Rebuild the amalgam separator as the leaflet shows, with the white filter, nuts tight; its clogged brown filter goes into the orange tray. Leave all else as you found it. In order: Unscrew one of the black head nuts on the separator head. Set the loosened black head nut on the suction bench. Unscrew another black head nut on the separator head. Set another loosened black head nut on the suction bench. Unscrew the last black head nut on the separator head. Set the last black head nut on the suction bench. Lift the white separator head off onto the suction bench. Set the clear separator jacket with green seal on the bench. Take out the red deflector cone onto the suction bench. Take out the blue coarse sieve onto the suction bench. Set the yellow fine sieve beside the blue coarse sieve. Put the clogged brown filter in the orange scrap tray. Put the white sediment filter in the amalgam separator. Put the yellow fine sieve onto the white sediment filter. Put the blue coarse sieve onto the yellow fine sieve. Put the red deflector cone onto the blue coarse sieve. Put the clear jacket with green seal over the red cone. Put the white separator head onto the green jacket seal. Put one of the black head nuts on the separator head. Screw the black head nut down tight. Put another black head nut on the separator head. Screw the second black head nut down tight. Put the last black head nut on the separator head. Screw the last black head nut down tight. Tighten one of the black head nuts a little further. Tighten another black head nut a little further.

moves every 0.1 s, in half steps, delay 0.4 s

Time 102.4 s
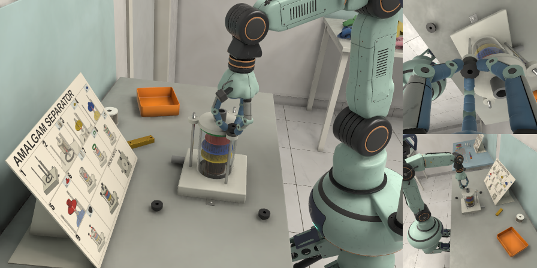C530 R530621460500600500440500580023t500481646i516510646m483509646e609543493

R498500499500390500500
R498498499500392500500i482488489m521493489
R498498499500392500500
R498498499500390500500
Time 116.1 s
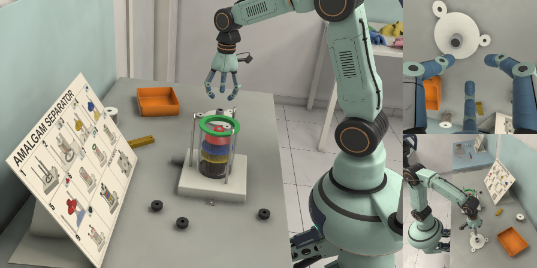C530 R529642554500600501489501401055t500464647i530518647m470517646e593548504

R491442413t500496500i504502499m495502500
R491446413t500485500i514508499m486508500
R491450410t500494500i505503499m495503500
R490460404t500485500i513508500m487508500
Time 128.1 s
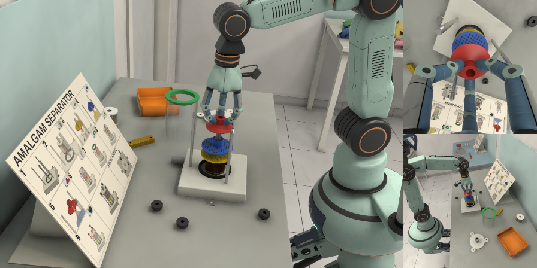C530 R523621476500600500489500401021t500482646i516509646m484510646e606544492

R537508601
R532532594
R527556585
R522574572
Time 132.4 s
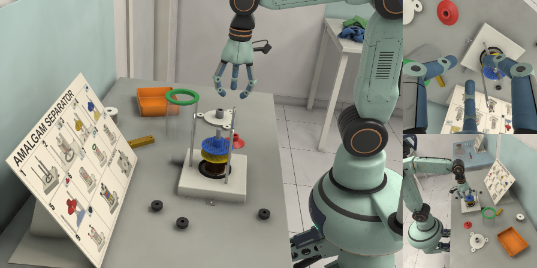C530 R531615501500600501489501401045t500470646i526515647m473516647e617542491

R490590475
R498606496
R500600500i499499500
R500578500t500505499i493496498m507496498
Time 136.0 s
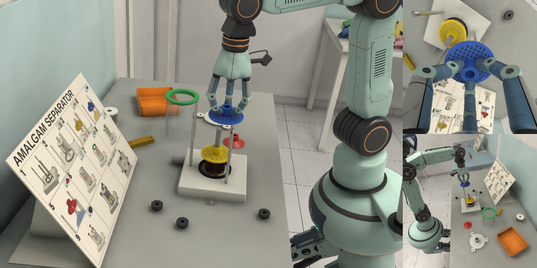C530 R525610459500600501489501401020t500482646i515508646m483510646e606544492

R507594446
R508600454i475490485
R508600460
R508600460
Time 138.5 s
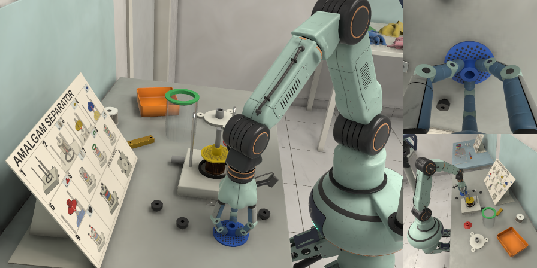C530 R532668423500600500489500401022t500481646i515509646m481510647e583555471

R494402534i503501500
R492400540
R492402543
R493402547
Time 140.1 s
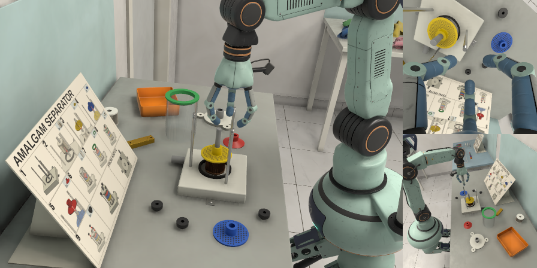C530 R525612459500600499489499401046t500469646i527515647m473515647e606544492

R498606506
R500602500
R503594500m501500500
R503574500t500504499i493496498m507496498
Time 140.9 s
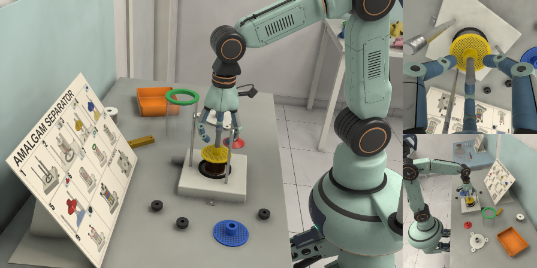C530 R522640476500600500489500401046t500469646i527515647m473515647e601545491

Rt500502502i499499502m502499502
hold
Rt500505500i496498500m505497500
Rt500506500i495497500m506497500
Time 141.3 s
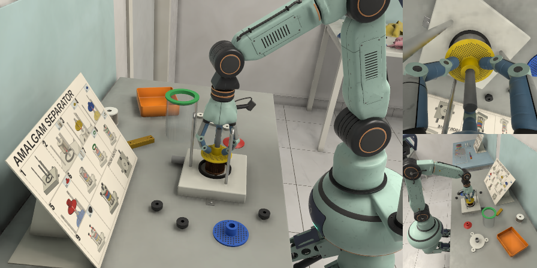C530 R522647476500600500489500401034t500473645i521512645m479512645e599546491

Rt500506500i495497500m506497500
Rt500506500i495497500m505497500
Ri499500499m502499499
Rt500508496i490495495m511494494
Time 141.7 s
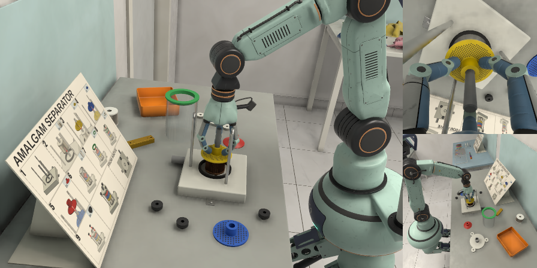C530 R523647476500600500489500401031t500475647i520512647m480511647e599546491

Rt500514492i481489489m520489488
Rt500519489i475485484m526485483
hold
Rt500518491
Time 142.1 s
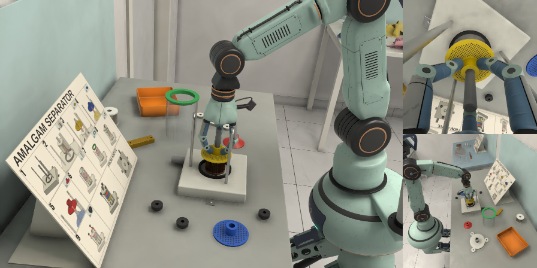C530 R523647476500600500489500401024t500480648i518510647m483510648e599546491

Rm524487484
hold
hold
R500464497
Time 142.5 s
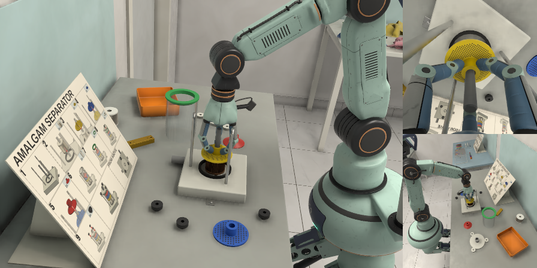C530 R523647476500600500489500401020t500482646i517510646m485508647e599546491

R500426497
R502406501
R502398501
R500394500m525489485
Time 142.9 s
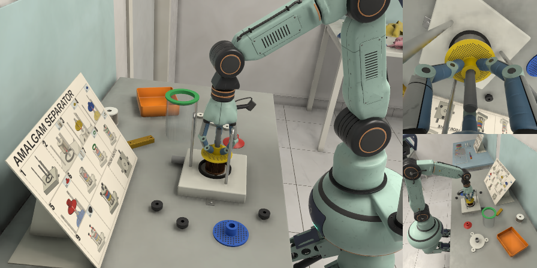C530 R522647476500600500489500401020t500482646i517510646m485508646e599546491

R500398497
R497420473
R492446442
R488478416
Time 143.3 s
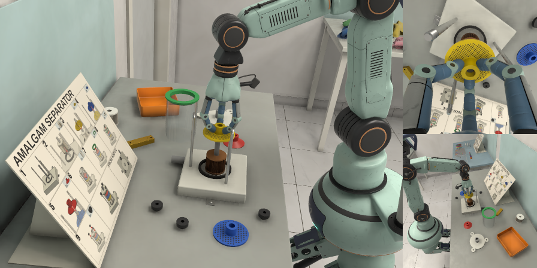C530 R523627476500600500489500401020t500482646i516510646m485508646e606544492

R489502400
R490518396
R488530397
R489546409
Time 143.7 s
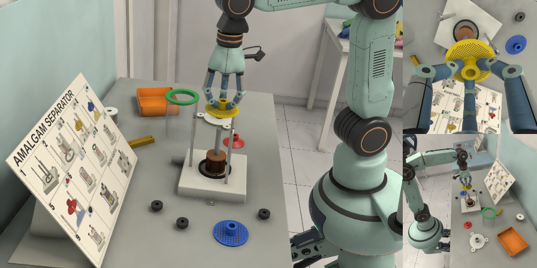C530 R522610470500600500489500401020t500482646i517509646m485508646e606544492

R490564414
R491574421
R490576426
R490576426m525490485
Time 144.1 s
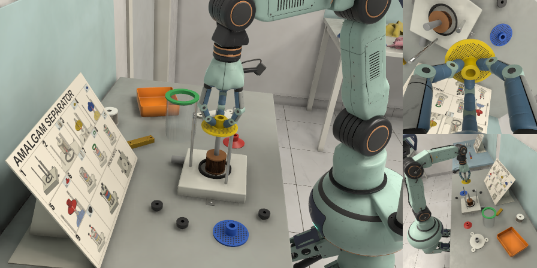C530 R520612448500600501489501401020t500482646i517509646m485508646e597546487

R490576426
R490576426
R490578426
R490576426
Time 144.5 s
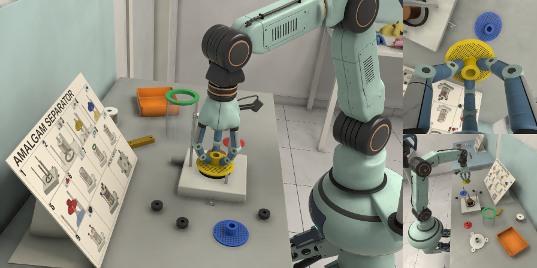C530 R518627430500600501489501401020t500482646i517509646m485508646e588551479

R489578427
R491576434
R493574441
R496556465
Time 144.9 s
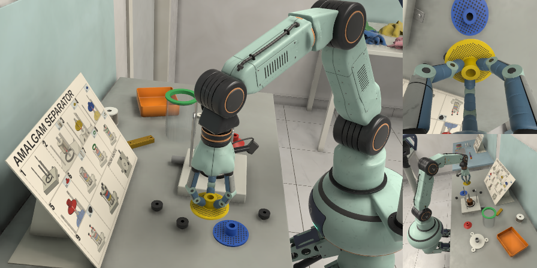C530 R516644414501600501489501401020t500482646i517509646m485508646e579558468

R498542487
R498530499
R500524500
R500514500
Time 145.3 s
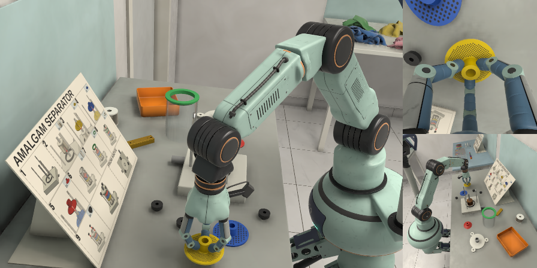C530 R514660399501600501489501401020t500482646i517509646m485508646e572568456

hold
Rt500517491m525491485
hold
Rt500513494i481489489m519492489
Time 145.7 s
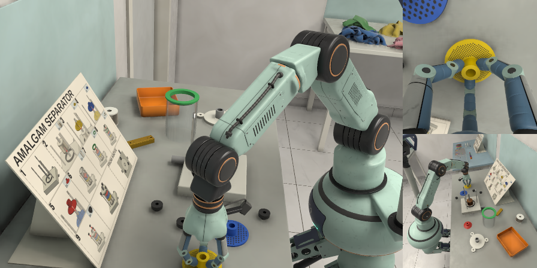C530 R514668397500600500489500401020t500482646i517509646m485508646e570571454

Rt500504498i493496497m507497497
Rt500499500i501500500m499500500
Rt500497500i502501500m497501500
R500496500t500495500i504502500m496502500
R500464503t500489500i509505500m489507500
R499426510t500493501i506504500m493505500
R502414534t500491501i507505500m491506500
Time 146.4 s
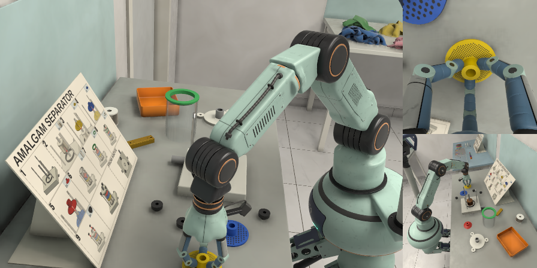C530 R514668397500600500489500401023t500481646i518510647m484509647e570571454

R507418559
R508422573t500493500i505503500m494503500
R510426577i504502500
R509426579t500494500i505503500m495503500
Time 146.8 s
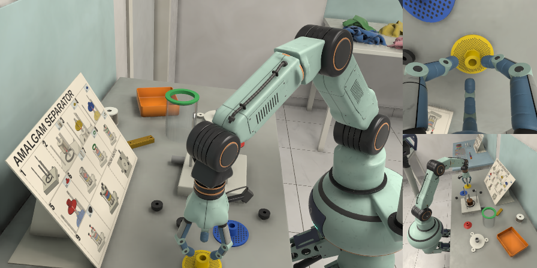C530 R514658399500600500489500401041t500472646i525514647m476514647e572568456

R509426579t500495500i505502500m495503500
R510424580t500495500i505503500m495503500
R510424580t500495500i505503500m495503500
R510428580t500495500i505503500m495503500
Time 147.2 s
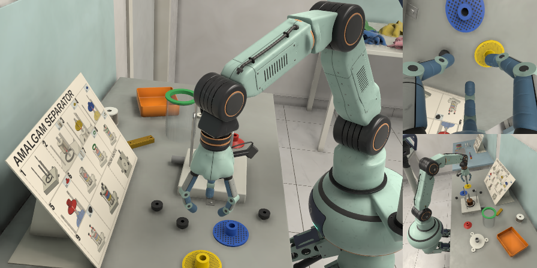C530 R516641415500600499489499401054t500465647i530518647m470517647e579558468

R512432584t500496500
R511446591
R510462601
R509476609
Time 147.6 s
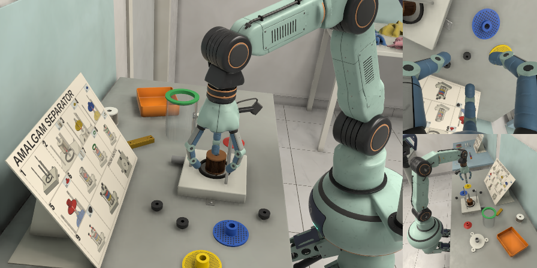C530 R518624432500600499489499401067t500458647i536521647m464521647e588551479

R511486610
R510498604
R510516596
R506556558
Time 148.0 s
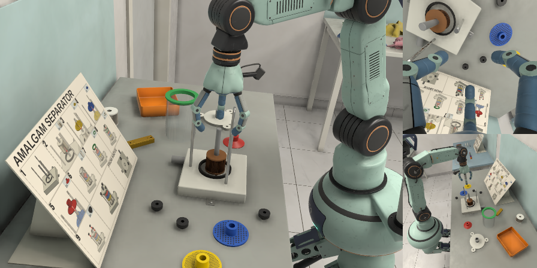C530 R520613454500600499489499401073t500455647i538522647m462522647e598546488

R503592521
R500608503
R500610500
R500604500
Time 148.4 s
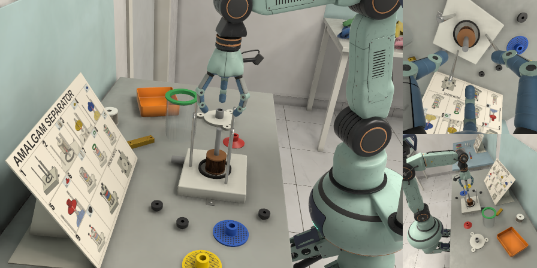C530 R522615475500600499489499401073t500455647i538522647m462522647e607544492

R501596498t500501500i499499500m501499500
R501574498t500506499i493496499m507496499
R500548500t500501500i499499500m501499500
R500522500t500507499i491495499m508495499
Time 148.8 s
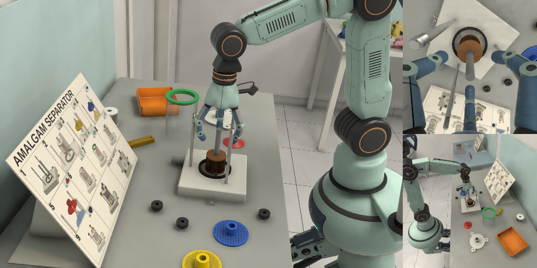C530 R523639476501600500489500401073t500455647i538522647m462522647e603545492

Rt500499500i502501500m498501500
hold
Rt500504501i496498501m504498501
Rt500504500i496498500m504498500
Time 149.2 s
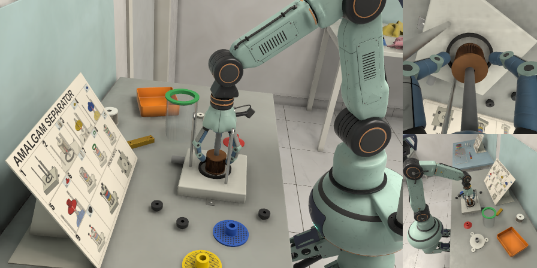C530 R523653476500600500489500401066t500458646i535520646m465520646e596546491

Rt500505500m504498500
Rt500505500i495497500m505497500
hold
Rt500502500
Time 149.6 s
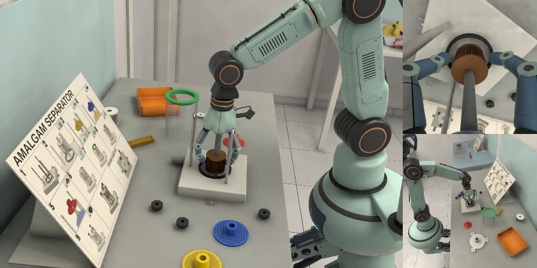C530 R523653476500600500489500401062t500461647i533519647m466519647e596547490

Rt500505499i493496498m506496498
Rt500516495i480489492m519489492
Rt500526489i469482483m531482483
Rt500528488i467481481m533481482
hold
Ri469480482
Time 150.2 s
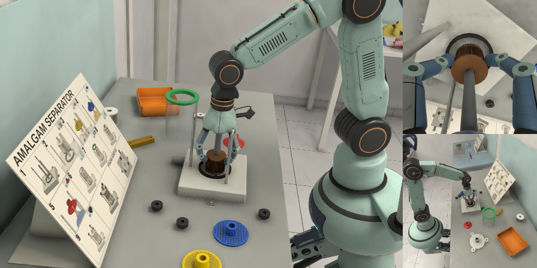C530 R523653476500600500489500401052t500465647i529517647m471517647e596547490

Rt500526489
hold
hold
R500468500
R502432501
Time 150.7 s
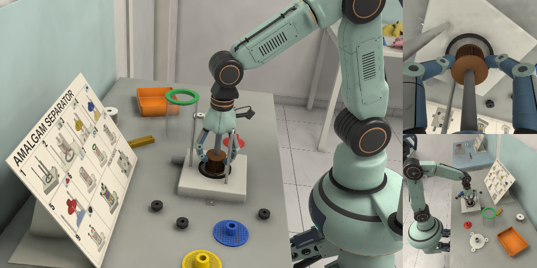C530 R523653476500600500489500401049t500467646i527517646m472517646e596547490

R502412501
R501406498
R501404498
R500402500
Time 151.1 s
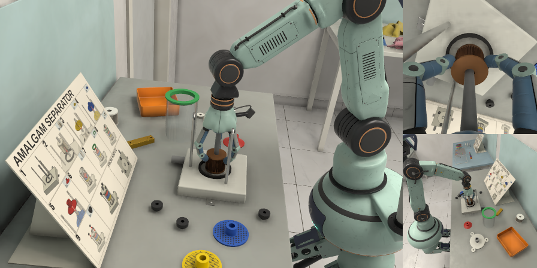C530 R523651476500600500489500401049t500467646i528517646m472517646e597546491

R497404500
R497408500
R498420499
R500438500
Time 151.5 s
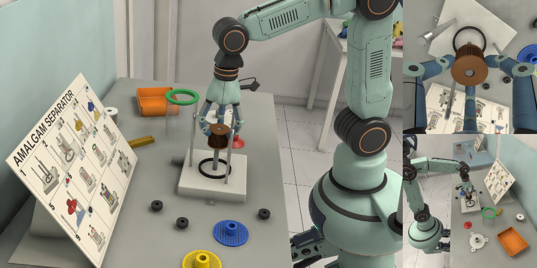C530 R523630476500600500489500401049t500467646i527517646m472517646e605544492

R500466500i469479482m530480483
hold
hold
hold
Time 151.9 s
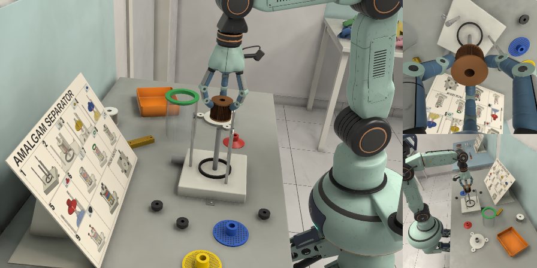C530 R523610476500600500489500401049t500467646i527517646m473517646e608543493

B501499500
B508495496
R499500502 B519487490
B531479484
B540473481
